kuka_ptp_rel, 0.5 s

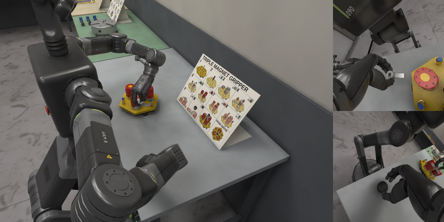R joints 60 106 -97 133 113 -58 -103, 123 -335 871, 0 0 -100, -36 93 0, 38, tips 14 20 124, 24 74 125, 6 73 126, -10 40 66, -22 39 59. L joints 77 22 -83 105 114 -88 -79, 278 10 954, 0 0 -100, 95 32 0, 20, tips 15 -29 124, 24 -64 125, 6 -64 125, -10 -42 56, -22 -42 51. Torso joints 320. Base. Camera -58 -759 1597, 41 65 -65, 85 -53 0

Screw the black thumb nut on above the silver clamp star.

R: PTP_REL {A1 0.05, A2 0.11, A3 0.04, A4 -0.04, A5 0.14, A6 -0.12, A7 -0.15}
R: GRIP(38.4)
L: PTP_REL {A1 3.01, A2 16.79, A3 5.55, A4 5.59, A5 4.52, A6 2.05, A7 8.43}
L: GRIP(5.4)
